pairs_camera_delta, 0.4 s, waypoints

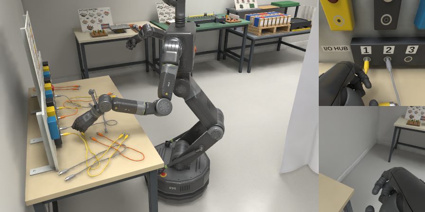R -242 -439 2144, -47 87 16, -50 -41 76, 12, tips 17 28 106, 17 66 108, 6 44 74, -10 40 66, -21 39 60. L -420 113 1498, -30 52 80, 77 -37 53, 12, tips 17 -28 106, 17 -66 108, 6 -44 74, -10 -40 66, -21 -39 60. Base. Camera 880, -2 -88 -48

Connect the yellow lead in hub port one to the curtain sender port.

R: position x=+0 y=+0 z=+0 grip=+1 thumb thumb_x=+0 thumb_y=+0 thumb_z=+0 index index_x=+0 index_y=+0 index_z=+0 middle middle_x=+0 middle_y=+0 middle_z=+0 ring ring_x=+0 ring_y=+0 ring_z=-1 little little_x=+0 little_y=+0 little_z=+0 | L: position x=+2 y=+29 z=+18 rotation rx=-0.9 ry=+8.2 rz=+8.3 grip=+1 thumb thumb_x=+0 thumb_y=+0 thumb_z=+0 index index_x=+0 index_y=+0 index_z=-1 middle middle_x=-1 middle_y=+0 middle_z=+0 ring ring_x=+0 ring_y=+0 ring_z=+0 little little_x=+0 little_y=-1 little_z=-1 | base forward=+0 left=+0 turn_left=+0.0
